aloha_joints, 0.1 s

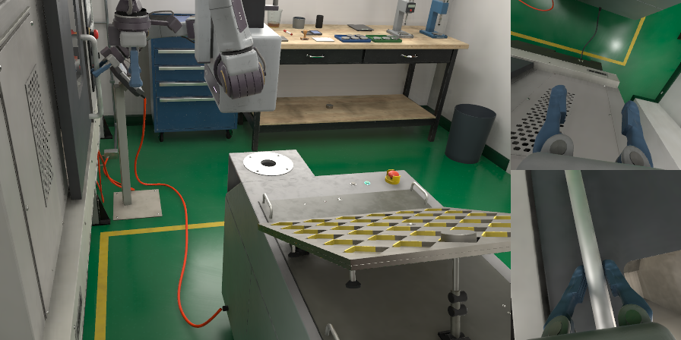R joints 150 98 23 80 33 -20 -112, 434 -526 1165, 79 21 -58, -26 97 0, 17. L joints 168 -7 -55 96 -65 -74 9, 298 367 1435, 0 0 -100, 0 100 0, 72. Torso joints 705. Base. Camera 307 1334 1738, -24 -85 -47, -97 24 6
[2.927, -0.130, -0.965, 1.675, -1.126, -1.294, 0.162, 1.00, 2.626, 1.705, 0.398, 1.396, 0.568, -0.344, -1.954, 0.23, 0.705, 0.000, 0.000, 0.000]

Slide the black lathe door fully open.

[2.926, -0.125, -0.970, 1.667, -1.126, -1.298, 0.158, 1.00, 2.605, 1.781, 0.484, 1.557, 0.624, -0.203, -1.945, 0.00, 0.705, 0.000, -0.001, -0.001]
